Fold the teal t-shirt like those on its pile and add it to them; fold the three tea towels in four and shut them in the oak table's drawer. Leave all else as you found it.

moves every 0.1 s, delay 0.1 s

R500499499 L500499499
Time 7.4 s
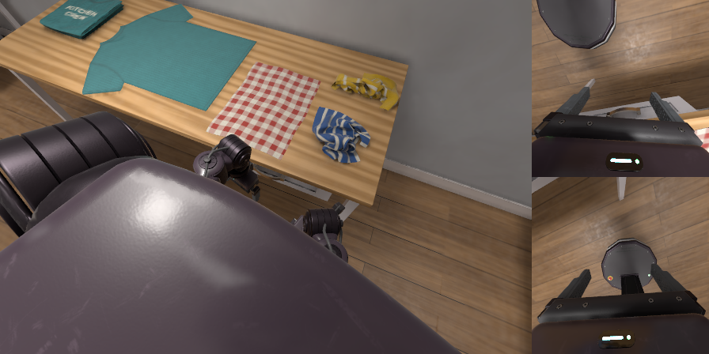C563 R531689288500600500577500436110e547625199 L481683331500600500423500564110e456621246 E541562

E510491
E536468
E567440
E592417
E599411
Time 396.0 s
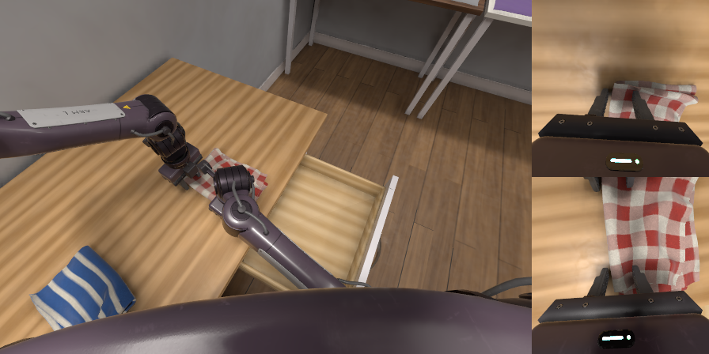C558 R473665327482596522556491582043e543624251 L443666347500600509555492583043e405556290 E494557

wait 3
R501501499 L501501499
R501502499500500501500 L501502499500501500500
hold
R501502499500500500495 L501502499500500500495
L501502500
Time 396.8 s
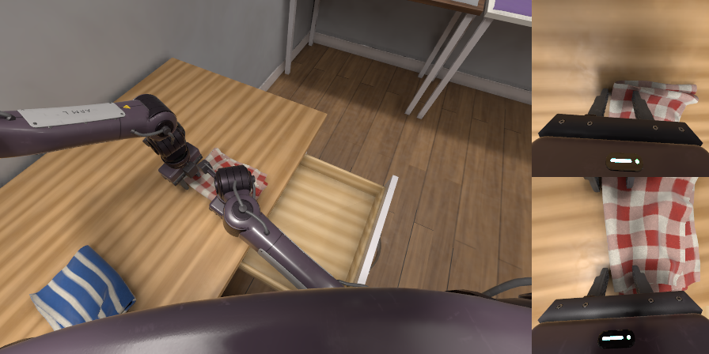C558 R473665327481596522556492582043e543625251 L443666347500600509555492583043e405556291 E494557

R502502500500500500490 L501502500500500500489
R502502501 L503502502
R503502502500500499488 L502502502501500500493
R503502502 L503502503501500499500
R503502502500500500493 L502502501501500499495
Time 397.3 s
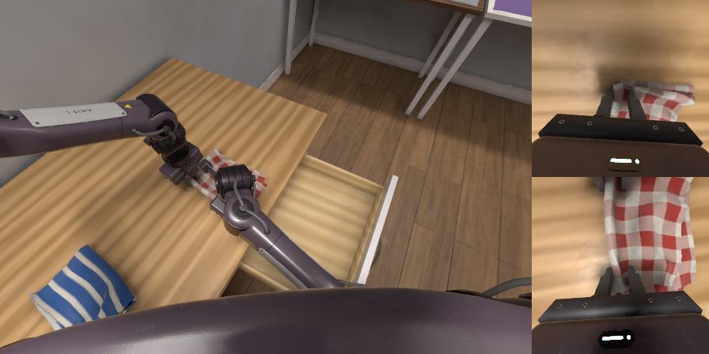C558 R473665327481596523556492582027e543624251 L443666348501600510555492583025e405556291 E494557

R503502502501500500500 L502502502
R503502502501500499495 L502502501500500500494
R504502502 L503502502501500500500
R504503502501500499493 L503502502501500500494
R504503502 L502502502501500499500
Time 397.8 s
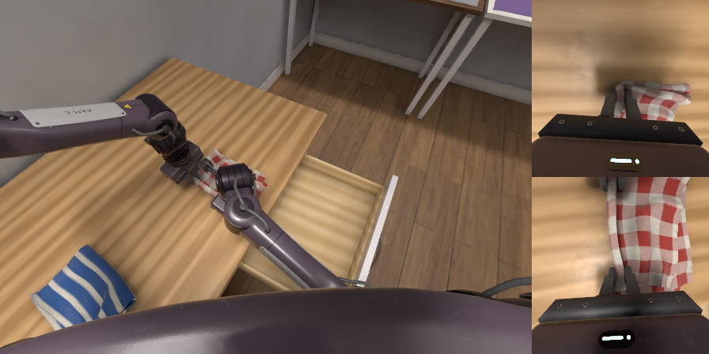C558 R474665329482595524556490582012e544625252 L444666350502599512555489583013e405557291 E494557

R504503502501501499495 L503502502502500499494
R504503502501501499500 L502502502
R505505502501501498495 L502502502501500499495
R505505502501501498495 L502502502502500499495
R505507502501500498500 L502502501502500499495
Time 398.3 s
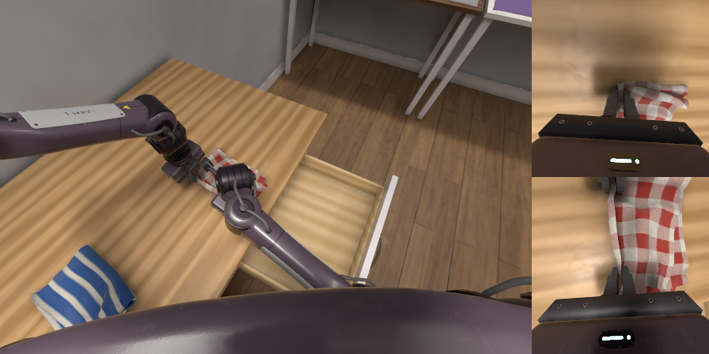C558 R475664330484595528556486581006e546624254 L445666351505599514555486582010e404557291 E494557

hold
L501502501
hold
hold
hold
R504503501499501499500 L502498501501500500500
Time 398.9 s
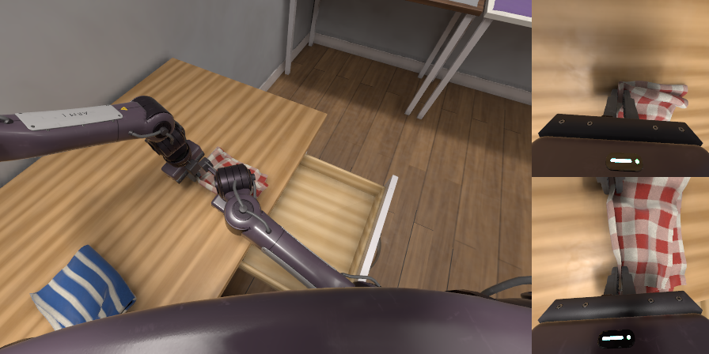C558 R475664331484594529556484581006e546625255 L445666351505599515555484582009e404557290 E494557

R505499502500501498500 L502494503502500500500
R506491503501501498500 L503485504503500501500
R507483504501501498500 L505476504504500501500
R508476507502500498490 L507471506504499499500
R508471509503499497500 L508469508504498499500
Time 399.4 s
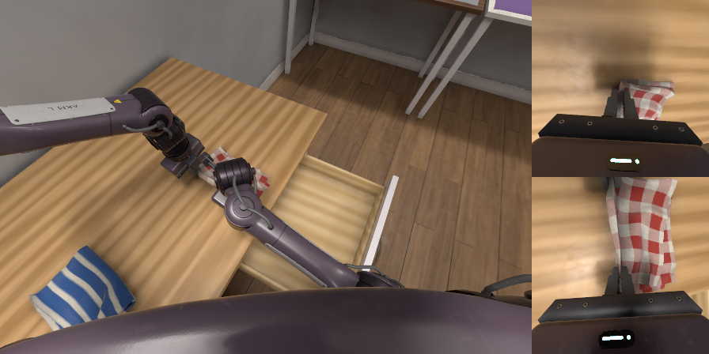C558 R477657333488594531556481580004e550623260 L447656353505598521554480581009e401553288 E494557

R511469512504497497500 L510468510504497498500
R513469514504496498500 L512469511504496498500
R516471516504497498500 L513471511504496498500e505488503
R517472516504497498500 L514472511504496498500
R518475516504496498500 L513475509504496498500
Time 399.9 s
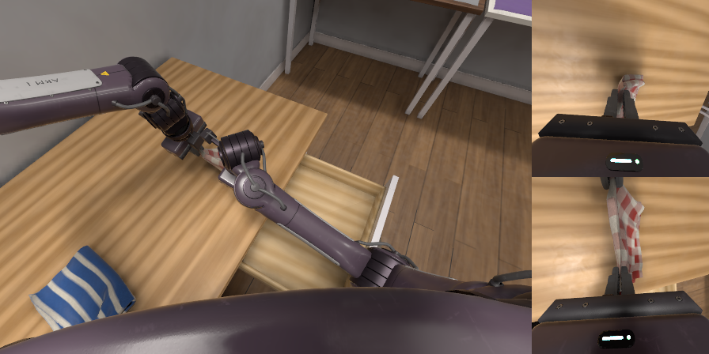C558 R484641341490592537550473582004e555620269 L453640360507595529547471583009e402546288 E494557

R518479516505495498500 L513479507504495498500
R520483514504492498500 L515482504504491498500
R522485513504488498500 L518484501504488498500
R525486512504487499500 L520486498504487499500
R528487512504487499500 L523487496504487500500
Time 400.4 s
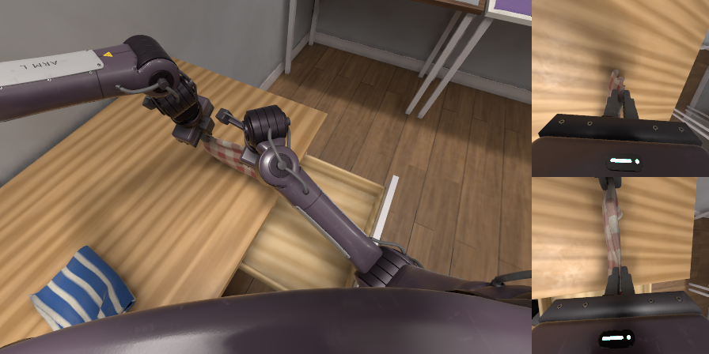C558 R494632349486590542536466587004e557621268 L460631362505593537533464587009e404544289 E494557

R530488511504487499500 L527489493504487500500
R532490510504488499500 L528490492504487499500
R531493508504489499500 L526493491503488499500
R527495507503490499500 L523495491503490499500e522497510
R519497505502493499500 L516497492502493500500e517498507
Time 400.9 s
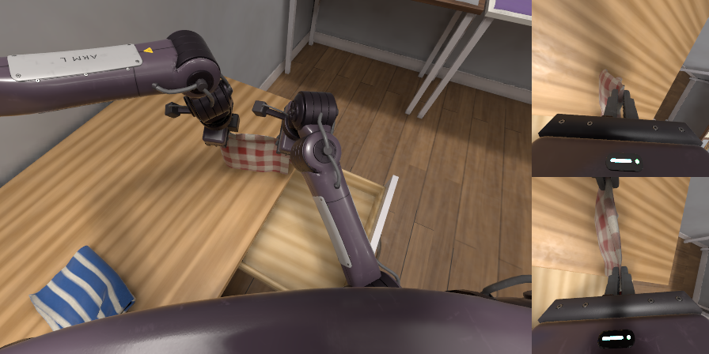C558 R512627356476587543513459590004e547624257 L475626359496590544509457590009e415543295 E494557

R511499502501496499500 L509498494501496500500e511502505
R505499500 L504500497e506503503
L501499499500499500500e503500501
hold
hold
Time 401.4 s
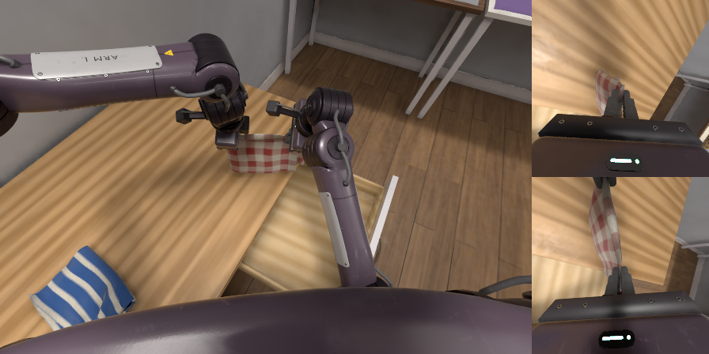C558 R515627356475587543510458590004e545624256 L478626357494590544505456590009e418543296 E494557

hold
R500499499501499500500
hold
R500499499500500500500
hold
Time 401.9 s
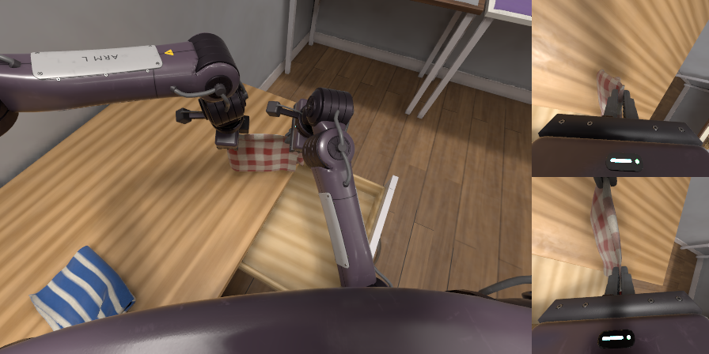C558 R515626357475587543510458590004e545624256 L478626357494590544505456590009e418543297 E494557

hold
hold
hold
hold
hold
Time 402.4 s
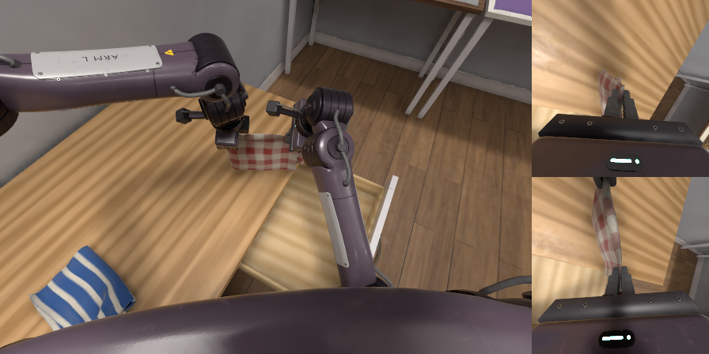C558 R515626357475587543510458590004e545624256 L478626357494590544505456590009e418543297 E494557

hold
hold
hold
B501500495
B504501482
R501500499 B507501466
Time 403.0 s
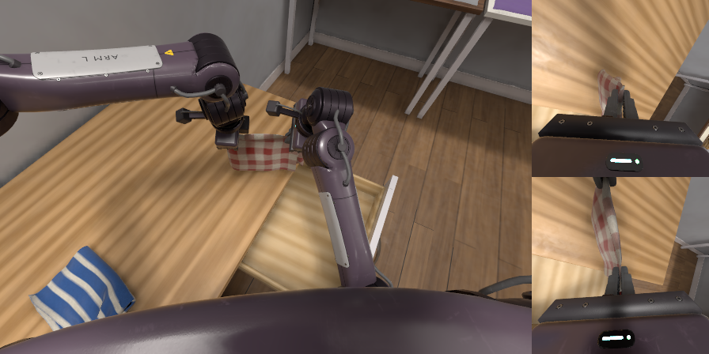C558 R515626357475587543510458590004e546624257 L478625358495590544505456590009e419543298 E494557

B509501453
B511502442
B513502435
B514502432
L500499498 B514501433
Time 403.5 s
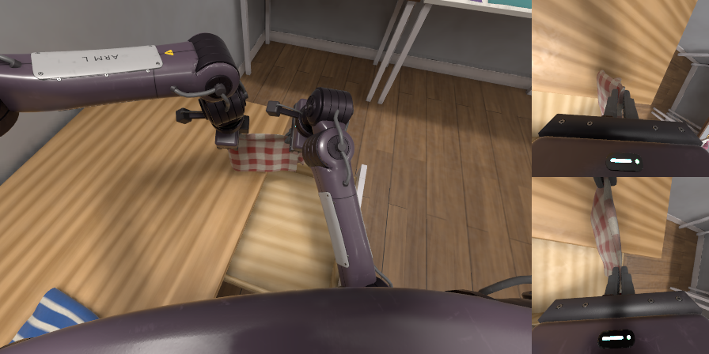C558 R515627357475587543510458590004e545624256 L478626358494590544505456590009e418543297 E494557

B512501438
B510501447
B508501460
B505501474
hold
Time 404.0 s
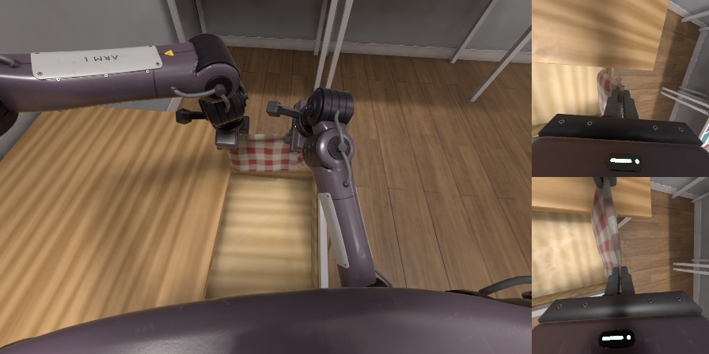C558 R515627356475587543509458590004e545624255 L478626357494590544505456590009e418543297 E494557

hold
hold
hold
hold
hold
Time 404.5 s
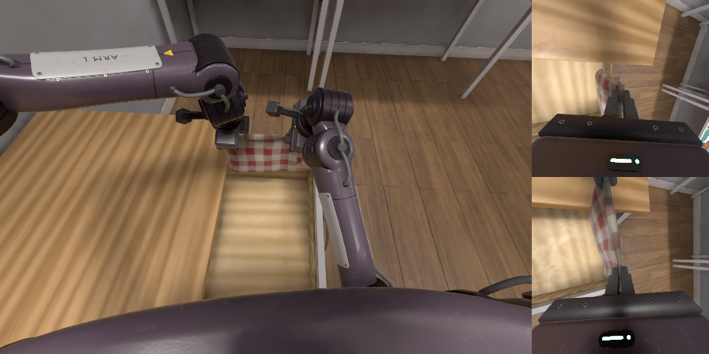C558 R515626356475587543509458590004e545624256 L478625357494590544505456590009e418543297 E494557

hold
hold
hold
hold
hold
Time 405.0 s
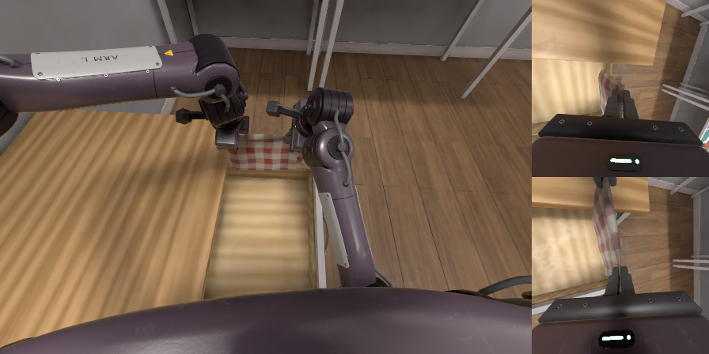C558 R515627356475587543509458590004e545624256 L478626357494590544505456590009e418543297 E494557

hold
hold
hold
hold
hold
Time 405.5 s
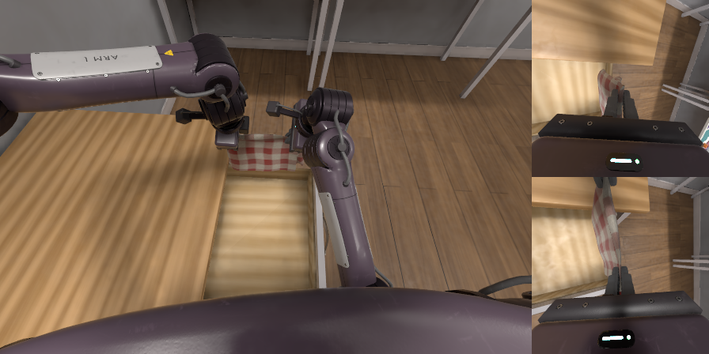C558 R515627356475587543509458590004e545624256 L478626357494590544505456590009e418543296 E494557

hold
hold
hold
hold
hold
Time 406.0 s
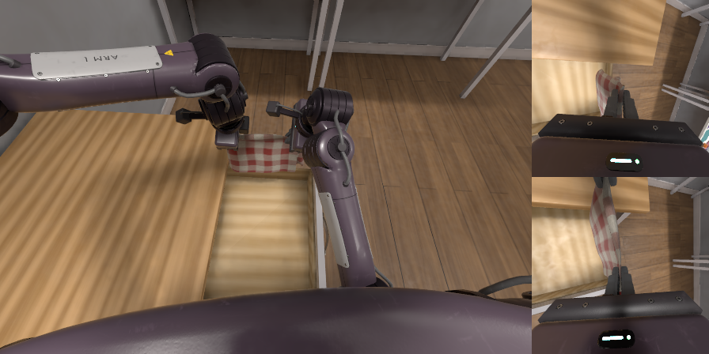C558 R515627356475587543509458590004e545624256 L478626357494590544505456590009e418543296 E494557

hold
hold
hold
hold
hold
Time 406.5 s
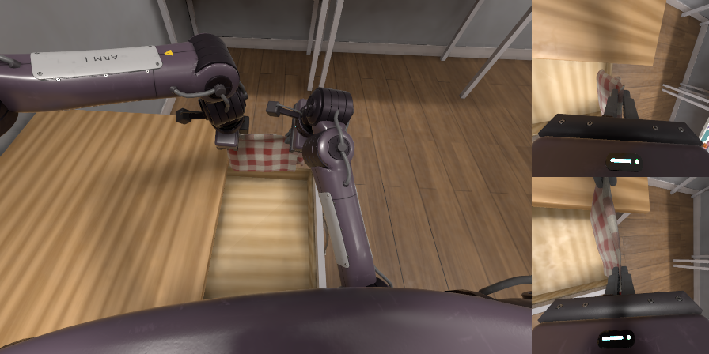C558 R515627356475587543509458590004e545624256 L478626357494590544505456590009e418543296 E494557

hold
hold
hold
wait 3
Re493499499
R501500499 L501500500
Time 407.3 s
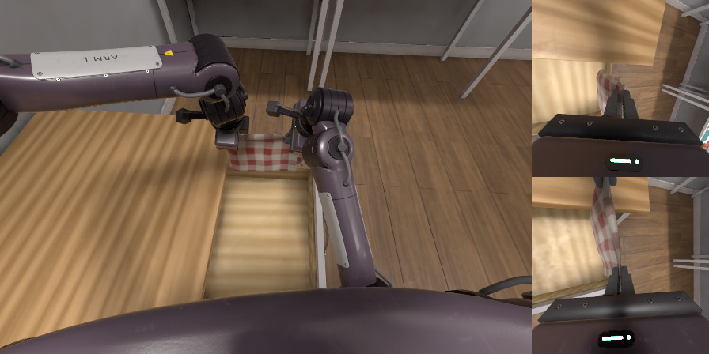C558 R515627356475587543509458590004e545624256 L478626357494590544505456590009e418543296 E494557

R503502500501501498500 L503502501500501499500
R507505502501502496500 L507506503501501496500
R511508504501503493500 L511509505501502494500
R510511505502503492500 L511513507501503494500
R508515505502503492500 L508518507501503493500
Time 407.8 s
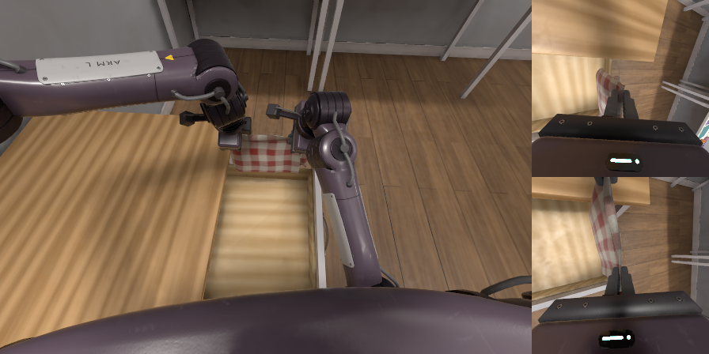C558 R518630358484588545509456589004e553624258 L482629360501589545505455589009e417547297 E494557

R505519505501502494500 L505520506501502494500
R502521505 L502522505
R500524504 L500524505
R500525503 L500525504501500500500
R501525503 L500525502
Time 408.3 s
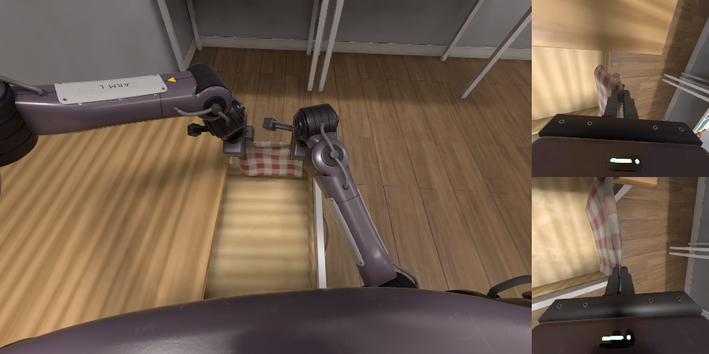C558 R520640361491588546507454589004e557624257 L483640363508589545504454589009e417553297 E494557

R501526502 L500525501e508511502
R500526500500500501500 L500525500500500501500
R500526499499500502500 L500526499499500502500
R500526499499500502500 L500525499498500502500
R500524499499500502500 L500524498498500502500
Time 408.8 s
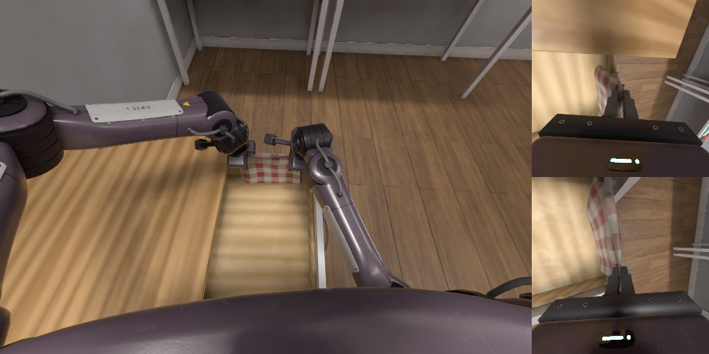C558 R520657362489589545508456589004e554625253 L483657365506589545504455589009e423562298 E494557

R500521496498499503500 L500522495498499503500
R500520490497499504500 L500520490498499504500
R499518483498499504500 L499518483497499504500
R498516479498499504500 L498516479497499504500
R498516478498499504500 L498516478498499504500e507507500
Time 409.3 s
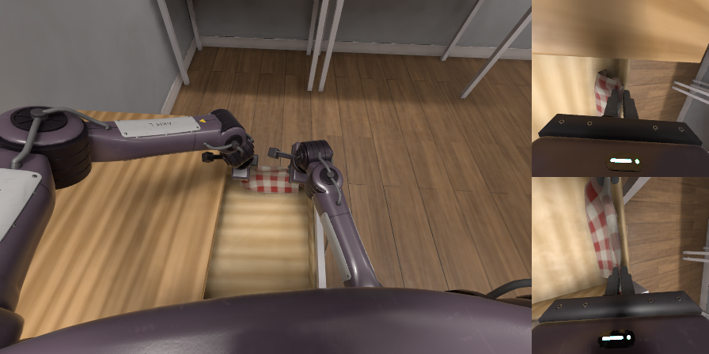C558 R520669357483590541509460591004e548626245 L483669359499592540505460592009e427568298 E494557

R498517479498499504500 L498517479498499504500e508507500
R499518481498500503500 L499517480498500504500
R499518482498500503500e499500489 L499517481498500504500
R499517481498499503500e504501489 L499517481498499503500
R500517481499499503500e503500489 L499518481499499503500
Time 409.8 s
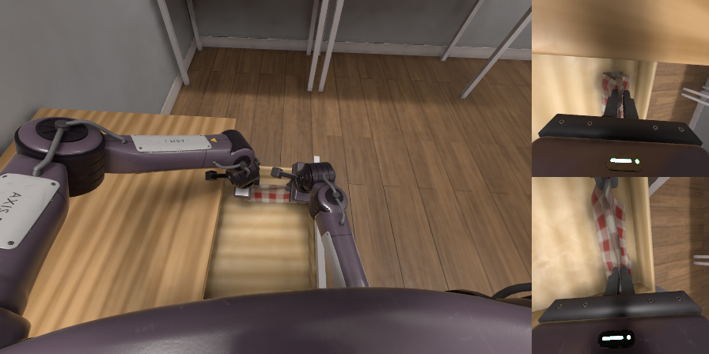C558 R519679347476590537510465593004e546626236 L483679349492593536507464593009e431573298 E494557

R499517481500500503500 L498518481
R498517481500500503500 L498517481499500502500
R498517482 L498516482499500502500
R499515484499499501500 L499515484500500502500
R500512488 L499511488
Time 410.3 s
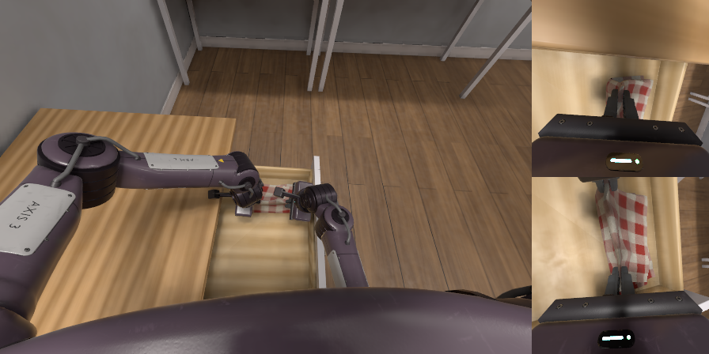C558 R518688338472589536511466593004e546625230 L482688340488593535508466594009e432578296 E494557

R499507492500500501500 L500507492
R499504495 L499504496
hold
hold
L500499499
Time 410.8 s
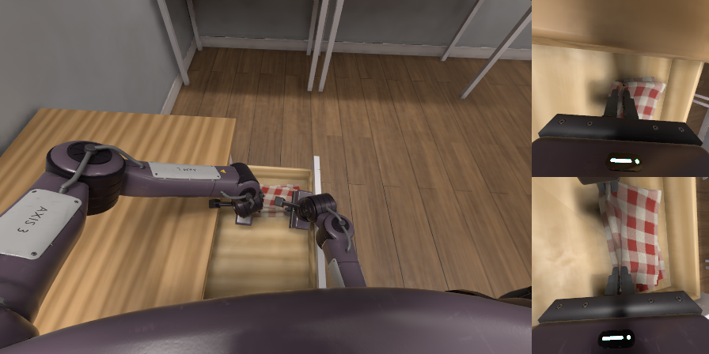C558 R518692334471589535511466594004e546625227 L482692336488593535508466594009e433581295 E494557

hold
R500499499 L500499498
R500499494 L499500494
R499500488 L499500488
R499500487 L499500486500499500500
R500500489500501500510 L499500488500499500509
R500500492500501500505 L499500492e501499501
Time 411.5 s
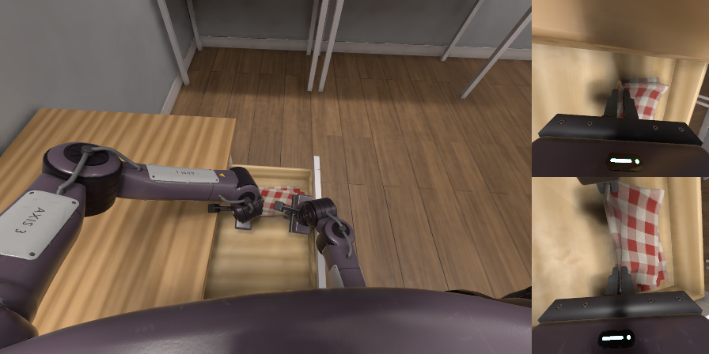C558 R518692330471589535511466594004e547624223 L482692332487593535507466594009e431581295 E494557

R500500494500500500513 L499500495500500500510
R500499497 L501500497500500500508
R500499497500500500515 L500500497500500500513
L500499497
R499500498500500500512 L499499497500500500515
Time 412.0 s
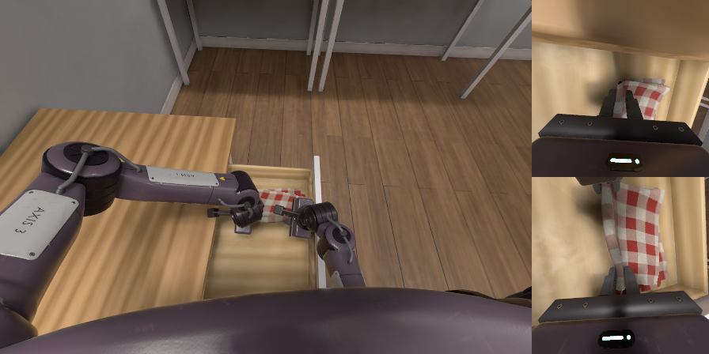C558 R518692328471589535511466594025e547624221 L481692330487593535507466594019e431581295 E494557

R499500498
hold
hold
R500499499
R500499496 L500499496
R500499493 L500499493
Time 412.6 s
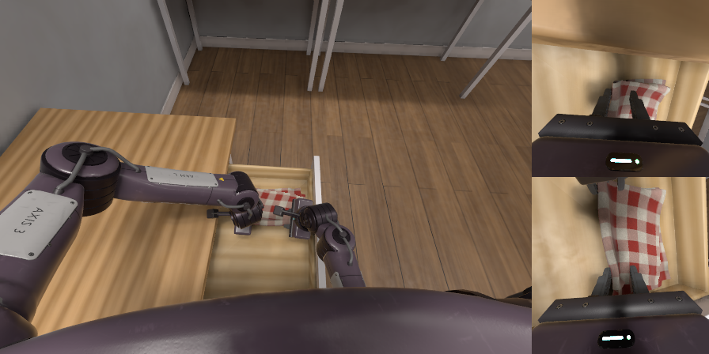C558 R518692328471589535511466594034e548624221 L481692329487593535507466594034e431581295 E494557

R499499487 L500499487
R498499482e501495485 L499499482
R499499479e501494483 L498499479
R499498479e503494483 L498498479
R498493481500500499500e505494484 L498492481
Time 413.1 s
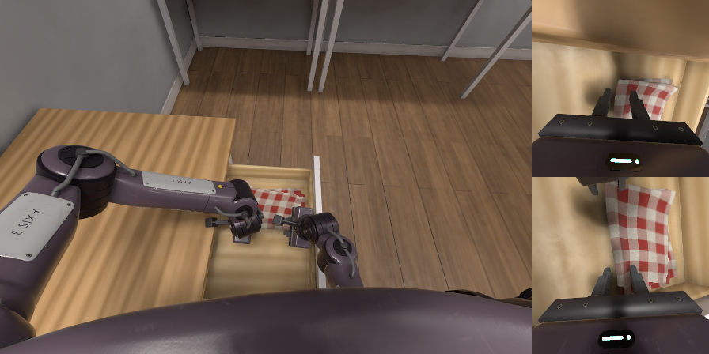C558 R517692320471589535511466594034e548621214 L481692322487593535507466594034e429582294 E494557

R498486483500500498500e506494484 L499485483500500499500
R499479485500500498500 L499479486500501498500
R499475489500501498500 L499475489
R500474494 L500474494500500498500
R500476498500500498500 L500476499500500498500
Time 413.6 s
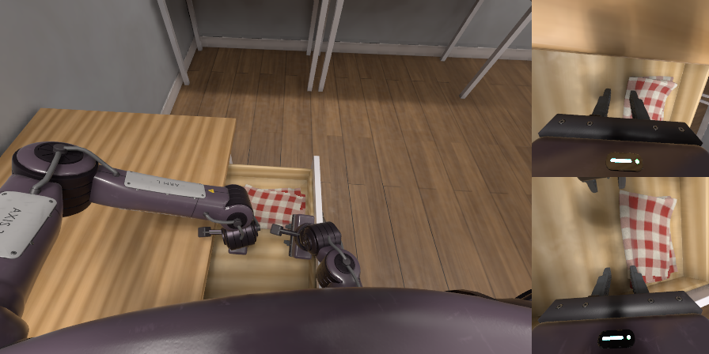C558 R517683312474590536511466593034e553618206 L481683314490593535507466594034e423579294 E494557

R500479503500500498500 L500479502500500498500e492487502
R500481505 L501481505500500498500e494486503
R500485504500500499500 L501486504
R500490503 L500491503500500499500
L500495501
